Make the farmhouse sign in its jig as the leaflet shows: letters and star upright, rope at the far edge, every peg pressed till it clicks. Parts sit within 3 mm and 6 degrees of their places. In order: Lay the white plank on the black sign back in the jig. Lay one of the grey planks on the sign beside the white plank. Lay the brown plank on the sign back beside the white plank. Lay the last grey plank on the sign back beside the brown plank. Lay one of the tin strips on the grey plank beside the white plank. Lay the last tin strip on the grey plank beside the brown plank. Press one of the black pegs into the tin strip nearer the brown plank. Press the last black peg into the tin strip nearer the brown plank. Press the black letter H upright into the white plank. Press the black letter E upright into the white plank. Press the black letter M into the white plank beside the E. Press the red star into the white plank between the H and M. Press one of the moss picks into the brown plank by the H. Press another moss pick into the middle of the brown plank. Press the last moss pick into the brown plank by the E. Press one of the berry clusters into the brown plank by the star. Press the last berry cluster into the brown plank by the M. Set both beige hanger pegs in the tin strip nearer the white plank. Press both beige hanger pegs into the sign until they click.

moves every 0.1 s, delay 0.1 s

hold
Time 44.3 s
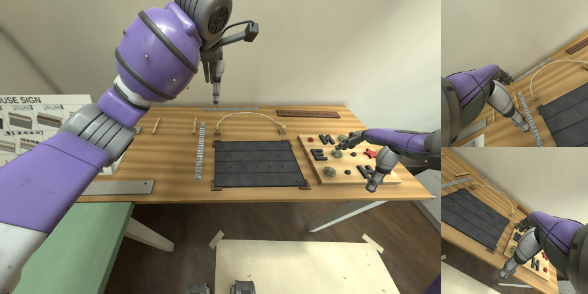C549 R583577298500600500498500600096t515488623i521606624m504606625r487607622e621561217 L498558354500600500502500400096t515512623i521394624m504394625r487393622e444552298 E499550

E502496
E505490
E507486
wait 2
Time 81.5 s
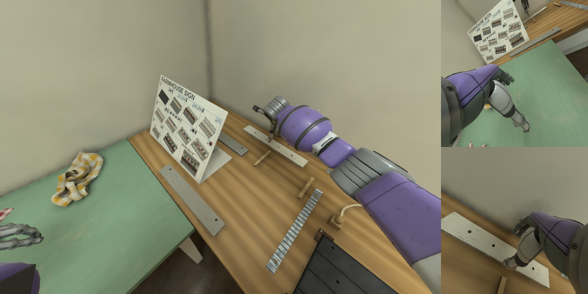C546 R566621377502600502575498566066t515506624i524587625m506587625r490540566e574568289 L386600256500600500449500414096t515512623i521394624m504394625r487393622e404567174 E500547

R500519499e496503500
R501515500
R501512500
R500507500
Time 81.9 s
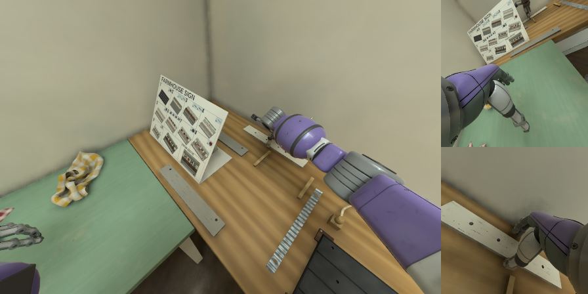C546 R566629377502600502575498566066t515506624i524587625m506587625r490540566e572569289 L386600256500600500449500414096t515512623i521394624m504394625r487393622e404567174 E500547

hold
hold
hold
Rt501506500i500495500m500495500
hold
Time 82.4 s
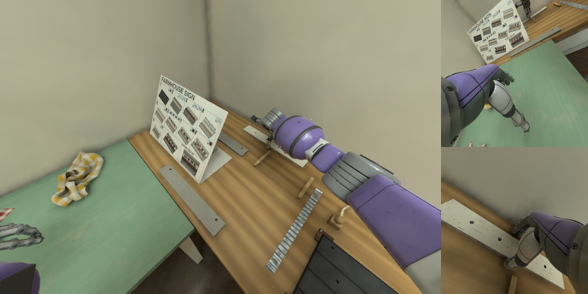C546 R566629377501600502575498566066t514506624i524587626m506587625r490540566e572569289 L386600256500600500449500414096t515512623i521394624m504394625r487393622e404567174 E500547

Ri500496500m500495500
Rt501506500i500495500m500495500
Ri500495500m500495500
Ri500495500m500495500
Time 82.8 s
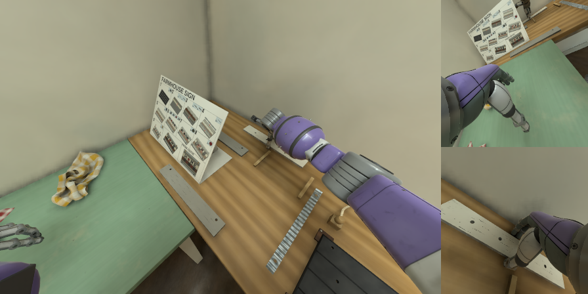C546 R566629377501600502575498566058t514508624i524580626m506580625r490540566e572569289 L386600256500600500449500414096t515512623i521394624m504394625r487393622e404567174 E500547

Rt501506500i500495500m500495500
Rt501506500i500495500m500495500
Rt501506500i500494500m500495500
Rt501507500i500495500m500495500
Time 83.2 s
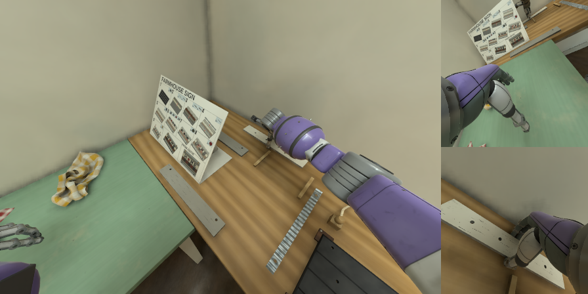C546 R566629377501600502575498566051t514509624i524574626m506574626r490540566e572569289 L386600256500600500449500414096t515512623i521394624m504394625r487393622e404567174 E500547

Ri500497499m500497499
Rt502521498i499492498m500492497r500500498
Rt503534494i498486497m500487495r500500497
Rt503539492i498485496m500485495r500500497
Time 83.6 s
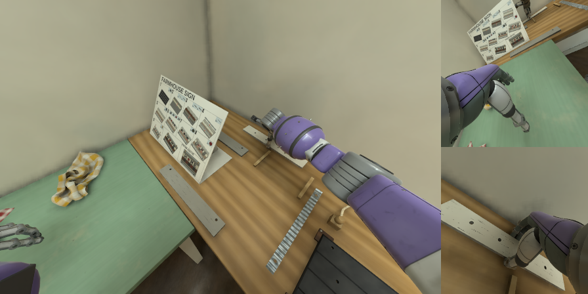C546 R566629377501600502575498566048t514509624i524572625m506572625r490540565e572569289 L386600256500600500449500414096t515512623i521394624m504394625r487393622e404567174 E500547

Rt503539491i498484496m500484495r500500497
Ri499483495r500500497
R501503500r500500497
R501500500m499483494r500500497
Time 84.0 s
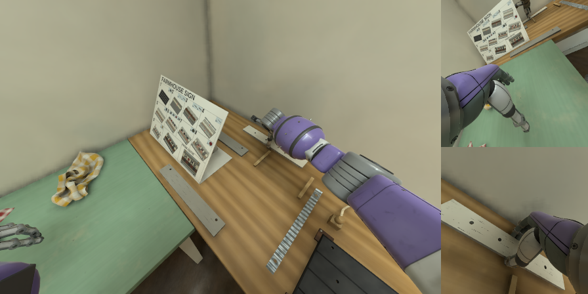C546 R566629377501600502575498566046t514511624i524571625m507572625r490540561e572569289 L386600257500600500449500414096t515512623i521394624m504394625r487393622e404567174 E500547

R501494500
R501488500r500501497
R500483500
R500479500
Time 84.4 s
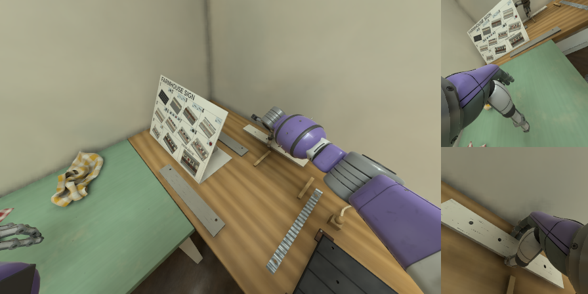C546 R566626377502600502575498566046t514511624i525571625m507572625r490541558e573568288 L386600256500600500449500414096t515512623i521394624m504394625r487393622e404567174 E500547

R500473499500499500500t504538491r500501499
R500469493
R502469481500499500500
R503475468499499500500i497483496r500501499e533499484
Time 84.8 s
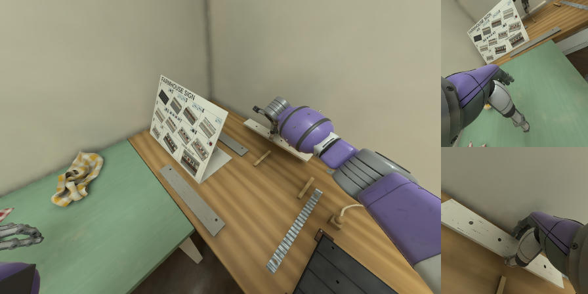C546 R566614374502600502574497567046t514511624i525571625m507572625r490542556e580566286 L386600256500600500449500414096t515512623i521394624m504394625r487393622e404567174 E500547

R504488457499498500500e537503476
R505498450e536507471
R505502448499499501500e534507468
R505504448499498501500e531504469
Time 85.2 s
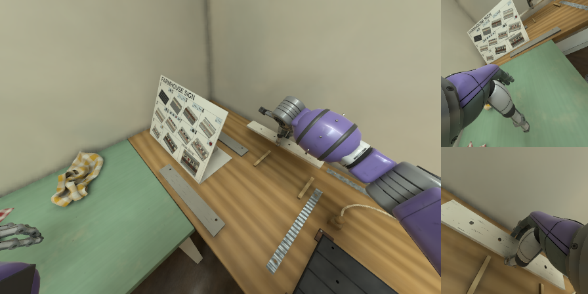C546 R568609356502600503573497569046t514511624i523572626m507572625r490543555e595568275 L386600256500600500449500414096t515512623i521394624m504394625r487393622e404567174 E500547

R504504450e528501470
R504504453499499500500
R503503462499499500500
R502502474
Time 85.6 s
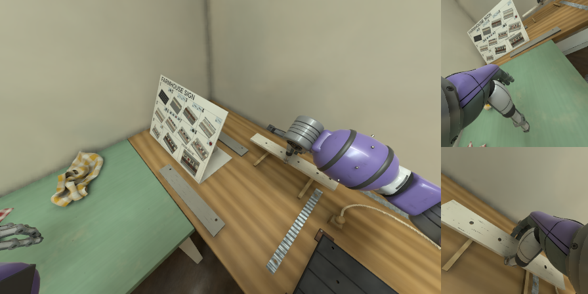C546 R569610336502600503571497570046t514511624i523572626m507572625r490543555e606568263 L386599256500600500449500414096t515512623i521394624m504394625r487393622e404567174 E500547

R501501488
hold
R500500500499500500500
R500500500
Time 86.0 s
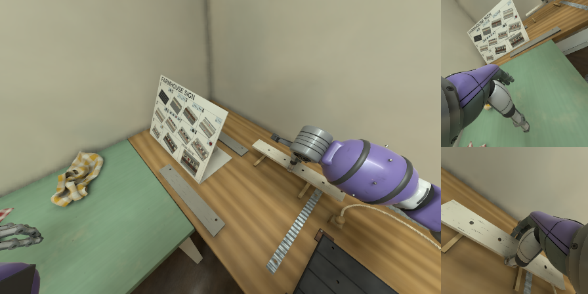C546 R570611331502600502571497571046t514511624i523572626m507572625r490543555e607568261 L386599256500600500449500414096t515512623i521394624m504394625r487393622e404567174 E500547

B498500500
B491498500
B481495499
B471493499
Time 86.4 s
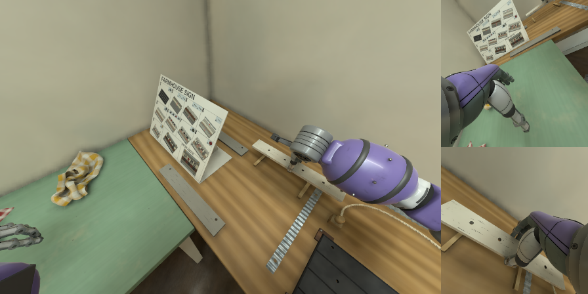C546 R570611331502600501571498571046t514511624i523572626m507572625r490543555e608568259 L386600256500600499449500414096t515512623i521394624m504394625r487393622e404567172 E500547

B462491499
B453489499
B447487498
B441485498
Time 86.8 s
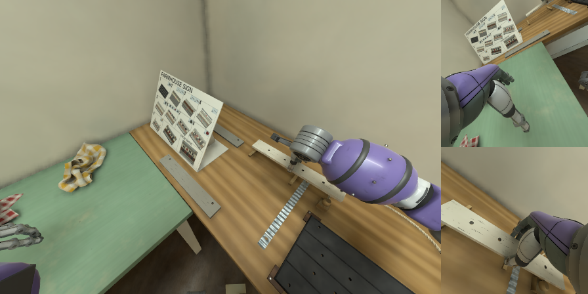C546 R570611331502600502571498571046t515511624i523572626m507572625r490543555e608568257 L386600256500600499449500414096t515512623i521394624m504394625r487393622e405567171 E500547

B437484498
B435484498
B432484498
B433484498
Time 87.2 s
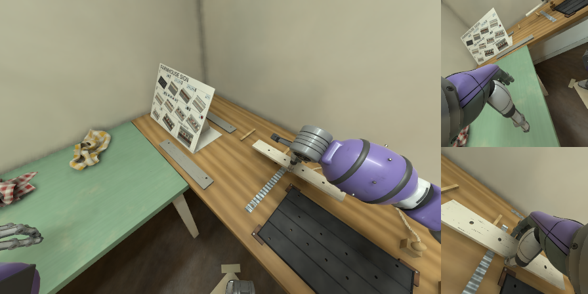C546 R570611331502600502571498571046t514511624i523572626m507572625r490543555e608568257 L386599256500600500449500414096t515512623i521394624m504394625r487393622e405567170 E500547

B434484498
B438485498
B441486499
B449487499
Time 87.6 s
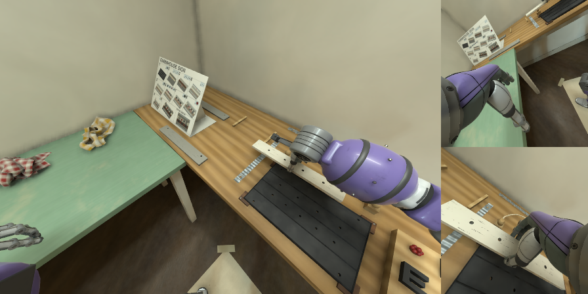C546 R570611331502600502571498571046t514511624i523572626m507572625r490543555e608568259 L386599256500600500449500414096t515512623i521394624m504394625r487393622e404567172 E500547

B454489499
B463491499
B472493499
B481495499
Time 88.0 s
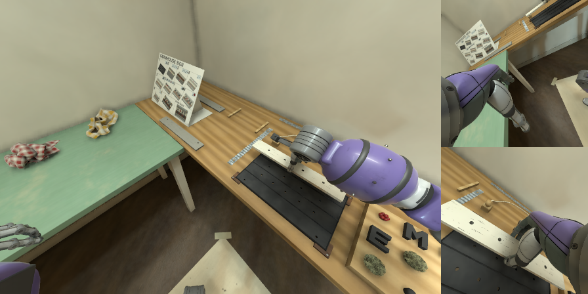C546 R570611331502600502571497571046t514511624i523572626m507572625r490543555e607568261 L386599257500600500449500414096t515512623i521394624m504394625r487393622e404567174 E500547

hold
hold
hold
hold
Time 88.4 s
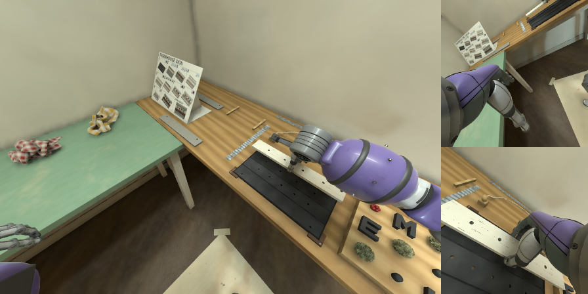C546 R570611331502600502571498571046t514511624i523572626m507572625r490543555e607568261 L386599256500600500449500414096t515512623i521394624m504394625r487393622e404567174 E500547

hold
hold
hold
hold
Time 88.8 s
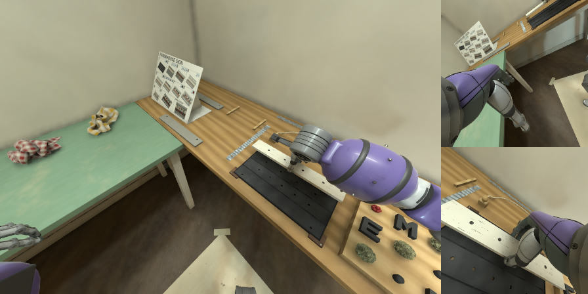C546 R570611331502600502571498571046t514511624i523572626m507572625r490543555e607568261 L386599256500600500449500414096t515512623i521394624m504394625r487393622e404567174 E500547

R501510499
R503520497500500501500
R503526497499500502500
R503524498
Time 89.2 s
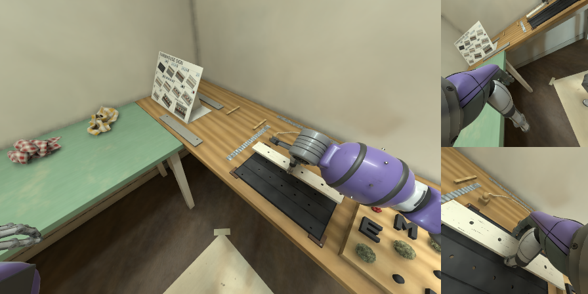C546 R570616330501600501571498571046t514511624i523572626m507572625r490543555e607570259 L386599256500600500449500414096t515512623i521394624m504394625r487393622e404567174 E500547

R502520498
R501515499
R500511500500501501500
R500509500
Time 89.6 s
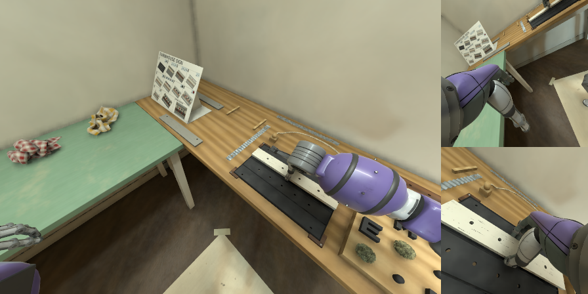C546 R571624330500600501571500571046t514511624i523572626m507572625r490543555e607572257 L386599256500600500449500414096t515512623i521394624m504394625r487393622e404567174 E500547

R500506500
hold
hold
Rt503529495i499487497m499487496
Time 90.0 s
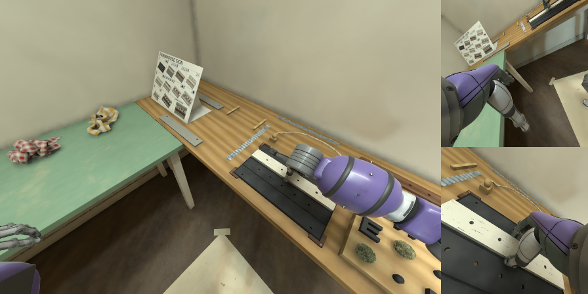C546 R571626330499600501571500570047t515511624i524572626m506572625r490543555e606573257 L386599256500600500449500414096t515512623i521394624m504394625r487393622e404567174 E500547

Rt501510499i500496499m500495499
Rt500499500i500501500m500501500
Rt500499500m500501500
Rt500498500i500501500m500501500
Rt500498500i500502500m500502500
Rt500496500i500507500m500507500r500499502
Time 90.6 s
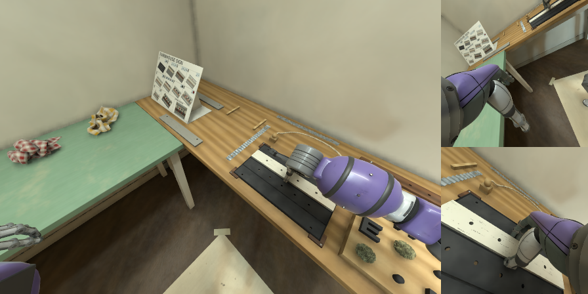C546 R571626330499600501571500570051t514508624i524574626m507574626r490543555e606573257 L386599256500600500449500414096t515512623i521394624m504394625r487393622e404567174 E500547

Rt500495500i500512500m500512500r500499505
Rt500499500i500509500m500509500r500498507
Rt501503500r500498506
R500499500r500499505
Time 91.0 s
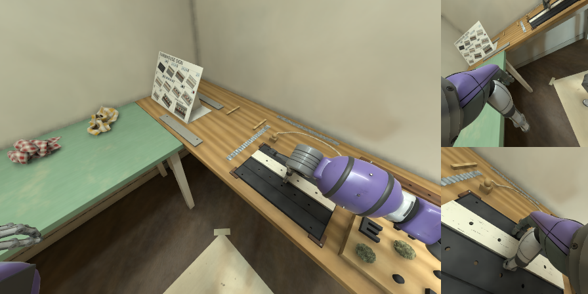C546 R571626330499600501571500570066t514504624i524585626m507585626r490541561e606573257 L386599256500600500449500414096t515512623i521394624m504394625r487393622e404567174 E500547

R500493500
R500487500r500500502
R500482500t500501500
R500477500r500500501e505490504
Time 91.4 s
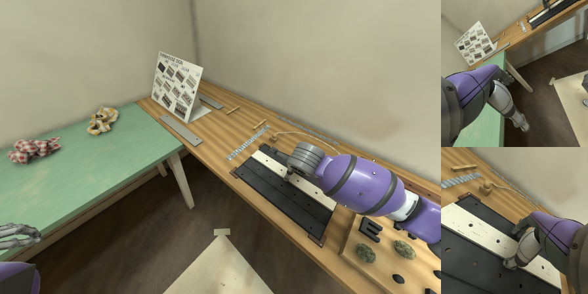C546 R571623330499600501571500570063t515507624i524585626m507585626r490540565e607571258 L386599256500600500449500414096t515512623i521394624m504394625r487393622e404567174 E500547

R500472500e505488505
R501470500e504489505
R500480500e502493503
hold
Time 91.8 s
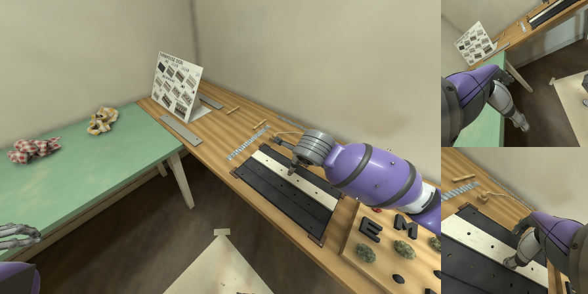C546 R571611330499600501571500570062t515508624i524585626m507585626r490540566e609567259 L386599256500600500449500414096t515512623i521394624m504394625r487393622e404567174 E500547

hold
hold
hold
B503503500
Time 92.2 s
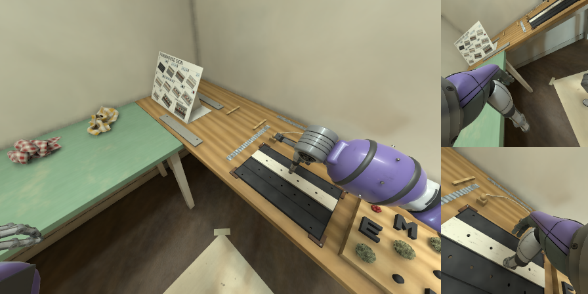C546 R571611330499600501571500570062t515508624i524585626m507585626r490540566e609567260 L386600256500600500449500414096t515512623i521394624m504394625r487393622e404567174 E500547

B507507500
B512512500
B517517501
B522522501
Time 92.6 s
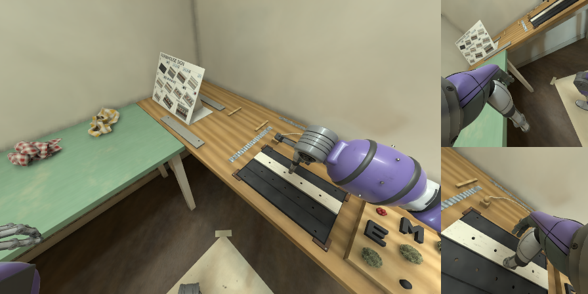C546 R571611330499600501571500570062t515508624i524585626m507585626r490540566e608567260 L386599256500600500449500414096t515512623i521394624m504394625r487393622e404567174 E500547

B526526501
B530530500
B532532500
B534534501
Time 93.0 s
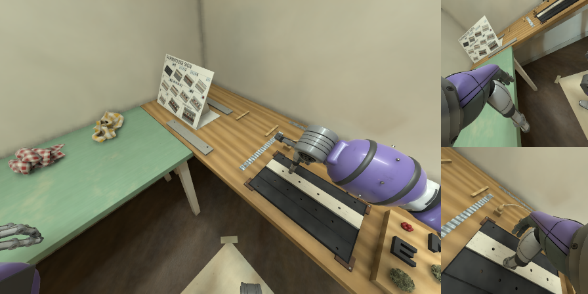C546 R571611330499600501571500570062t515508624i524585626m507585626r490540566e609567259 L386600256500600500449500414096t515512623i521394624m504394625r487393622e404567174 E500547

B536537501
B537537501
B537537501
B537537501
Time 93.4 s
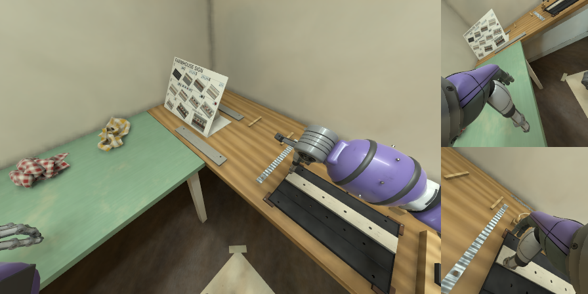C546 R571611330499600501571500570062t515508624i524585626m507585626r490540566e609567260 L386600256500600500449500414096t515512623i521394624m504394625r487393622e404567174 E500547

B536536501
B534534501
B531532501
B528529501
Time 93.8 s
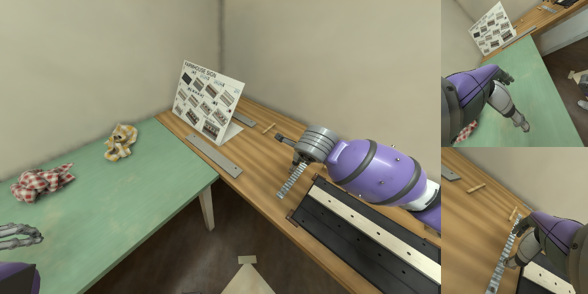C546 R571611330499600501571500570062t515508624i524585626m507585626r490540566e609567259 L386600256500600500449500414096t515512623i521394624m504394625r487393622e404567174 E500547

B525525500
B521521500
B516516500
B511511501
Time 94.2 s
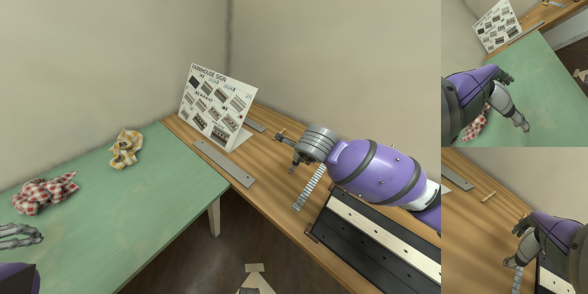C546 R571611329499600501571500570062t515508624i524585626m507585626r490540566e609567259 L386600256500600499449500414096t515512623i521394624m504394625r487393622e404567174 E500547

B507506500
hold
hold
hold
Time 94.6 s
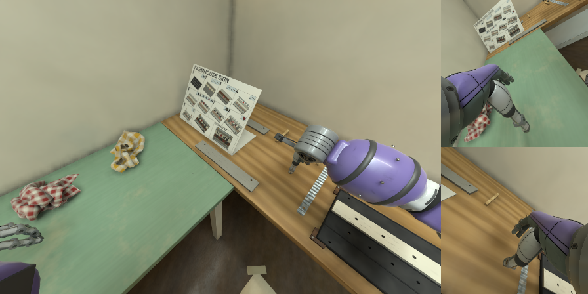C546 R571611330499600501571500570062t515508624i524585626m507585626r490540566e609567259 L386600256500600500449500414096t515512623i521394624m504394625r487393622e404567174 E500547

hold
hold
hold
hold
